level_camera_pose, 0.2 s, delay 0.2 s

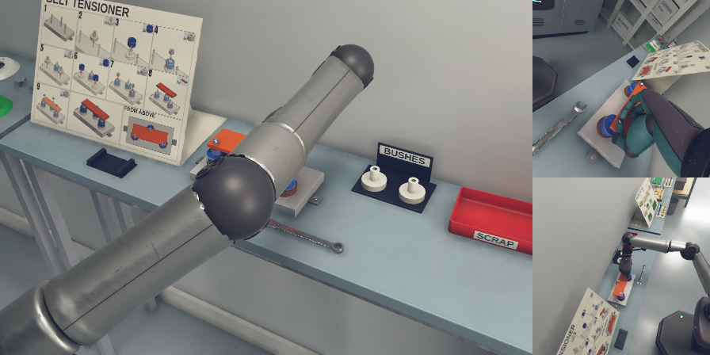R -7 683 854, 0 100 1, -95 0 32, 2, tips 18 34 106, 18 57 108, 7 45 63, -10 42 56, -22 41 51. Base. Camera 1641, -4 64 77, 100 6 0
R498671464500600501405500532002t500500500i500500500m500500500r500500500l500500500 B500500500

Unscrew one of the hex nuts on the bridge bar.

R499670463500600499419500559005t500497500i499503500r500499500l500499500
